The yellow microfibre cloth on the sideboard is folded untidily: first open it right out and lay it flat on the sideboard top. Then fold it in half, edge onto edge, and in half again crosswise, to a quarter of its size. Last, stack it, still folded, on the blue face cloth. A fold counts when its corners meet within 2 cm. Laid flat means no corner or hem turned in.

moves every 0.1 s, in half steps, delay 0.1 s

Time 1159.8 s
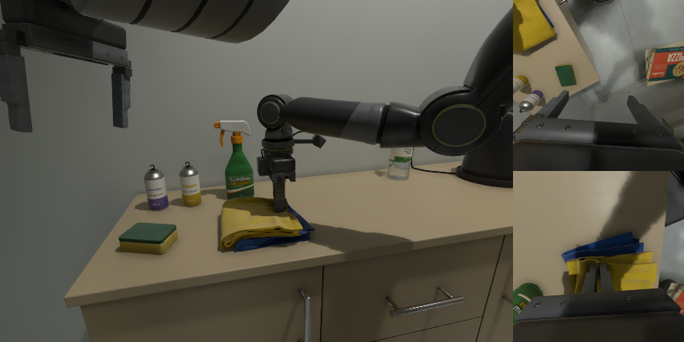C517 R510564382500600500512500401006e575512346 L443509332485599496462491408110e494481280

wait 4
R501500498500500500507
hold
hold
hold
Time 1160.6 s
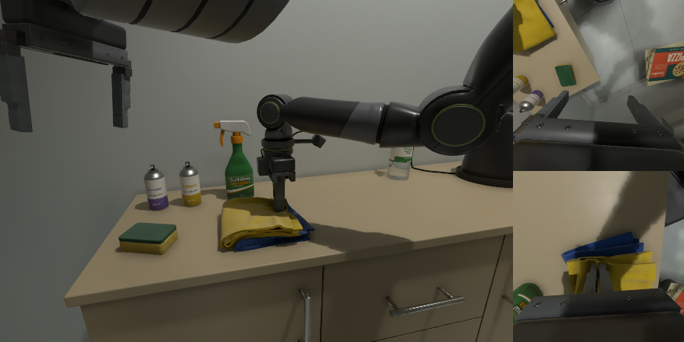C517 R510564382500600500512500401004e575512347 L443509332485599496462491408110e494481280

hold
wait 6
R501492498
R501486498502498501500
R502486501502494501500
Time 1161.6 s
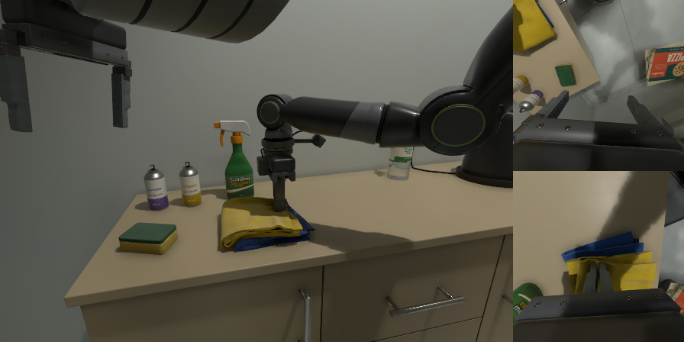C517 R510563383500600500512500401004e575512347 L443509332485599496462491408110e494481280

R502490504500492500500
R503492510500492500500
R503496510500494500500
R501498506500496500500
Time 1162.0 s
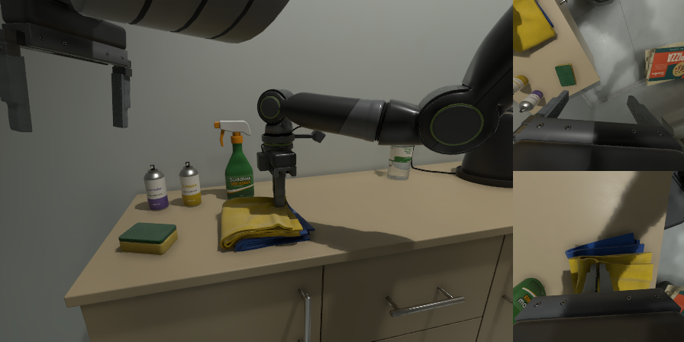C517 R511561384500600500518500402004e575512348 L443509332485599496462491408110e494482280

hold
hold
hold
R502498497501500498526
hold
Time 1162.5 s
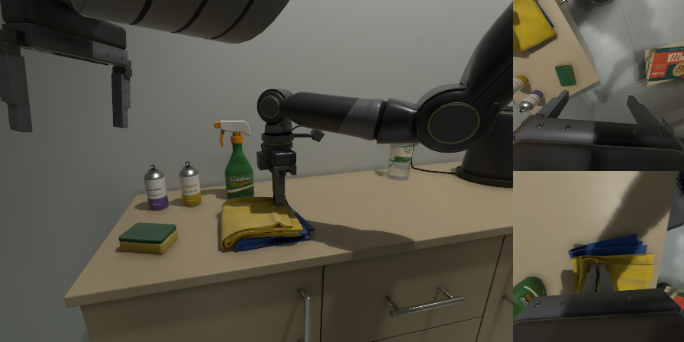C517 R511561385500600500519500402004e575512348 L443509332485599496462491408110e494482280

hold
hold
hold
hold
